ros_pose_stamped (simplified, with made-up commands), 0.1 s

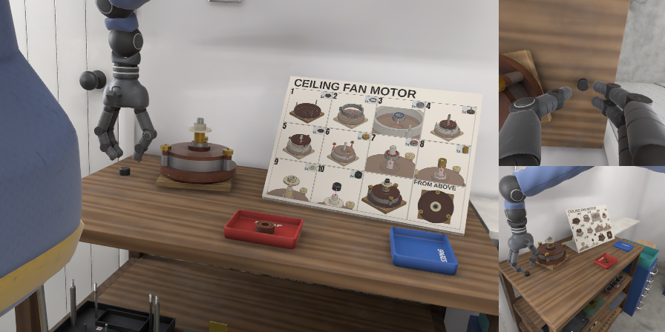R 814 167 58, 0 0 -100, -5 100 0, 35, tips 0 -30 177, 15 28 178, -15 28 178. Base. Camera -189 -428 350, 93 26 -26, 29 -96 7
pose: {position: {x: 0.8136, y: 0.1673, z: 0.0584}, orientation: {x: 0.023, y: -1.000, z: 0.001, w: 0.000}}
gripper: {position: 0.0352}
thumb: {thumb_x: 0.0000, thumb_y: -0.0297, thumb_z: 0.1767}
index: {index_x: 0.0152, index_y: 0.0277, index_z: 0.1777}
middle: {middle_x: -0.0152, middle_y: 0.0283, middle_z: 0.1783}
base: {forward: 0.0000, left: 0.0000, turn_left: 0.000}

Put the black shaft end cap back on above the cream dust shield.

pose: {position: {x: 0.8125, y: 0.1670, z: 0.0494}, orientation: {x: 0.023, y: -1.000, z: 0.001, w: 0.000}}
gripper: {position: 0.0350}
thumb: {thumb_x: 0.0000, thumb_y: -0.0295, thumb_z: 0.1762}
index: {index_x: 0.0152, index_y: 0.0281, index_z: 0.1778}
middle: {middle_x: -0.0152, middle_y: 0.0277, middle_z: 0.1782}
